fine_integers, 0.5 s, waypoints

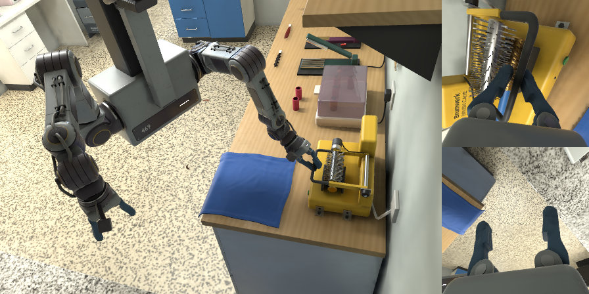R 376 -346 428, 0 0 -100, 0 -100 0, 72. L 470 273 142, 74 15 -65, -58 -33 -74, 7. Base. Camera 949 -380 1044, -62 39 -68, 66 73 -18
37608,-34644,42757,31412,-7,2,7200,46974,27274,14240,-20281,13281,-7934,694,0,0,0

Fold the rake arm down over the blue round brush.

37619,-34633,42741,31418,-5,0,7200,46974,27274,13840,-20269,13254,-7925,2972,-11,20,1
